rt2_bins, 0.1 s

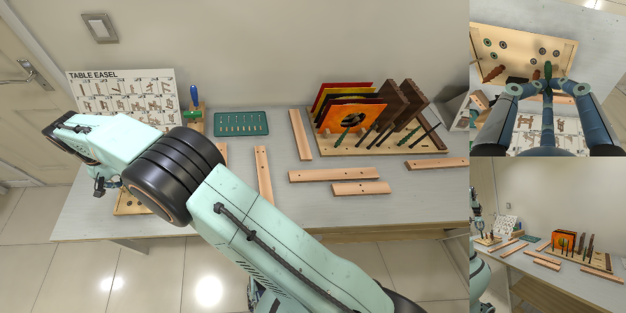R 316 594 143, 1 2 -100, 26 96 2, 6, tips 0 -9 146, 10 6 146, -11 7 146. Base. Camera 40 213 742, 54 3 -84, 5 -100 0

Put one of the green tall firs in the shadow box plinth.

0 128 128 128 128 128 128 238 128 126 128 130 129 129 126 129 129 128 128 128
